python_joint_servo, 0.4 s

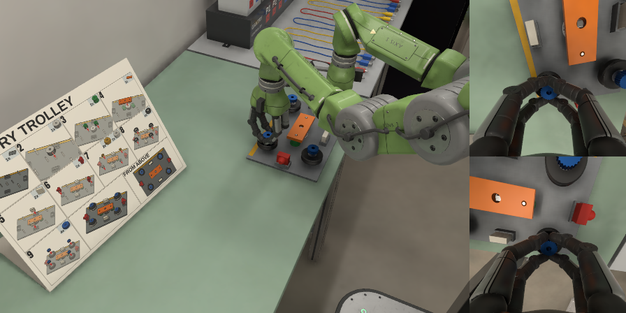R joints 15 -36 71 64 138 122 -159, 403 -285 52, 0 0 -100, 21 -98 0, 0, tips 19 -5 146, 18 10 145, -18 8 146, -18 -5 145. L joints -35 36 2 59 139 120 162, 526 -110 51, 0 0 -100, -98 21 0, 0, tips 19 3 145, 18 -3 145, -18 -5 146, -18 8 146. Torso joints 812. Base. Camera 235 685 785, 31 -65 -69, -90 -44 0
right.servo_j([0.263, -0.631, 1.234, 1.118, 2.406, 2.136, -2.778])
right.gripper.move(0.000)
right.move_thumb(0.019, -0.005, 0.146)
right.move_index(0.018, 0.010, 0.145)
right.move_middle(-0.018, 0.008, 0.146)
right.move_ring(-0.018, -0.005, 0.145)
left.servo_j([-0.605, 0.633, 0.033, 1.026, 2.431, 2.086, 2.828])
left.gripper.move(0.000)
left.move_thumb(0.019, 0.003, 0.145)
left.move_index(0.018, -0.003, 0.145)
left.move_middle(-0.018, -0.005, 0.146)
left.move_ring(-0.018, 0.008, 0.146)
torso.move(0.812)
base.move(0.000, 0.000, 0.000)

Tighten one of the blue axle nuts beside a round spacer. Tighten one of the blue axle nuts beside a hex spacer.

right.servo_j([0.257, -0.576, 1.100, 1.246, 2.356, 2.210, -1.864])
right.move_thumb(0.018, 0.005, 0.141)
right.move_index(0.018, -0.005, 0.138)
right.move_middle(-0.018, -0.010, 0.137)
right.move_ring(-0.018, 0.011, 0.137)
left.servo_j([-0.606, 0.596, 0.100, 0.998, 2.428, 2.090, 1.872])
left.move_thumb(0.018, -0.005, 0.140)
left.move_index(0.018, 0.011, 0.138)
left.move_middle(-0.018, 0.013, 0.137)
left.move_ring(-0.018, -0.011, 0.137)
